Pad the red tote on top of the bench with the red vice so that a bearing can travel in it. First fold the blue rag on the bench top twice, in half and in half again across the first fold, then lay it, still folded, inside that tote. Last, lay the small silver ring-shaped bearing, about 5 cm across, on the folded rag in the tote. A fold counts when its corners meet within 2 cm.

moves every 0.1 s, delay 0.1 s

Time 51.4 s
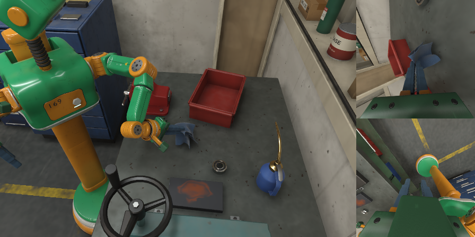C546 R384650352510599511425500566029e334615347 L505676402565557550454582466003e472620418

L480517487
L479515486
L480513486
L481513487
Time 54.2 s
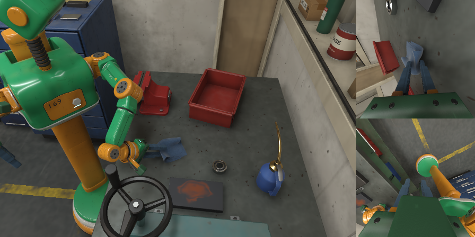C546 R384650352510599511425500566029e334615347 L488687389563562548451579463022e462629406

hold
L501497502501500499530
L502494503502500497500
L503493503503500495500
L502495503504500495500
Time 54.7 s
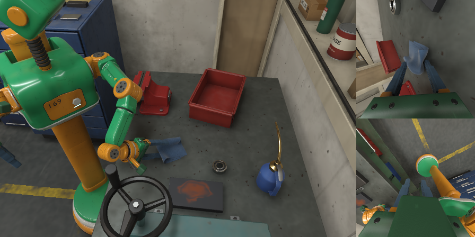C546 R384650352510599511425500566029e334615347 L488685390565558550455582465052e461629405

L501495502505500494500
L500496501505500494500
L500497501503501495500
L500499502502501497500
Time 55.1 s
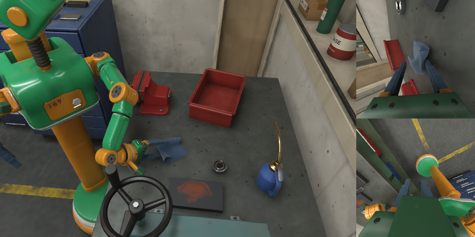C546 R384650352510599511425500566029e334615347 L489683390570548553461587471052e457631403

hold
hold
hold
hold
L495494498
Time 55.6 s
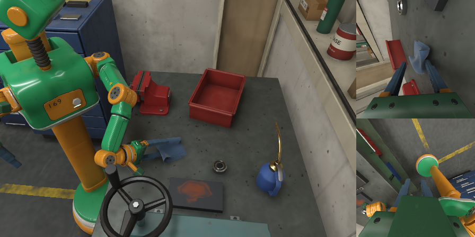C546 R384650352510599511425500566029e334615347 L489683390570547553462588472052e457632403

L492489496499500501500
L492491496494500507500
L494495498488499515500e516473512
L496498500485499520500e523469520
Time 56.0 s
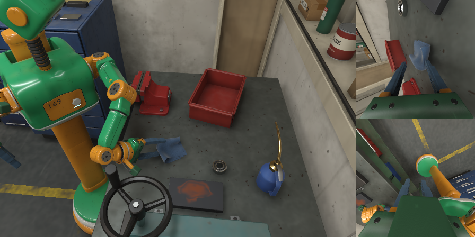C546 R383650352510599511425500566029e334615347 L485680388565559549453581464052e459625404

L496498501484500522500
L499497503484501523500
L502497505485502523500
L505497506485504524500
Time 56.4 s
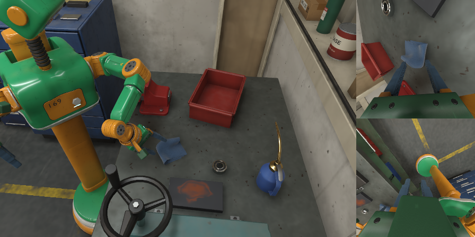C546 R384650352510599511425500566029e334615347 L485678388541586530430551450052e472616419

L506497508486505523500
L506497508488504520500
L505497507490503516500
L503498504494502509500
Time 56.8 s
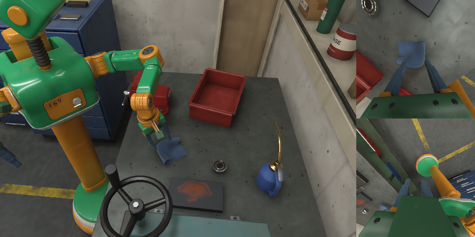C546 R384650352510599511425500566029e334615347 L488677391513599509416516448052e481616436

hold
hold
hold
hold
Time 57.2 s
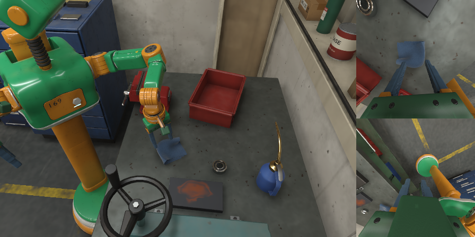C546 R384650352510599511425500566029e334615347 L488677391511599508415513449052e481617438

hold
L500504493502500497478
L501507483504500493500
L501509477505500490500
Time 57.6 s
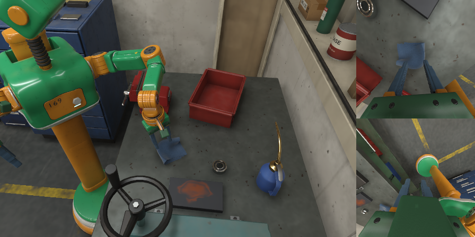C546 R384650352510599510425500566029e334615347 L488678387516598511416519449030e479617432

L500510477504500490500
L500511484503500492500
L500512492501500495500
L501514498500501497500
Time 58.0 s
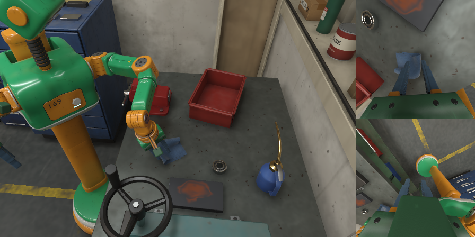C546 R384650351510599511425500566029e334615347 L488682380526595517419531450030e475619422

L501514502500501498500
L501514502500500499500
L500513501500500499500
L499508501
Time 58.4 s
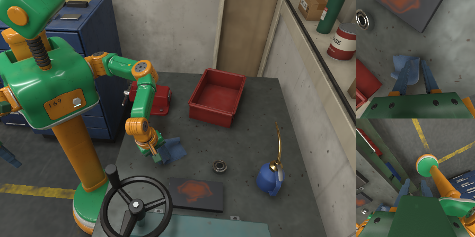C546 R384650352510599511425500566029e334615347 L489689380529594518420534451030e474622420

hold
L500500502
hold
L500500501499500501496
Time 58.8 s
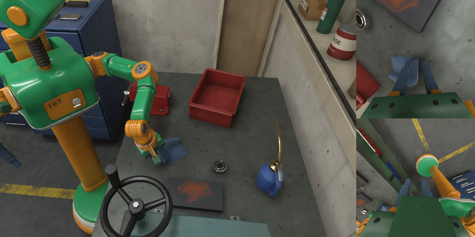C546 R384650352510599511425500566029e334615347 L489690380529594517420534451030e474623420

L500501501497500505500
L500503502494500510496
L500503501495500509500
L499502501497500504496
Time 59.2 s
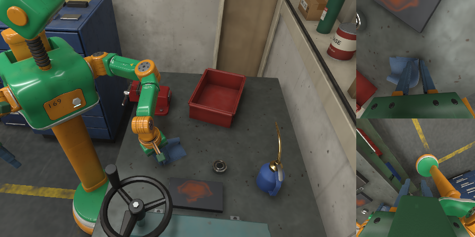C546 R384650352510599511425500566029e334615347 L489691380519598512417522449022e477623424

L498501500
L497500500501500499496
L497500500502500497500
L498500499502500496496
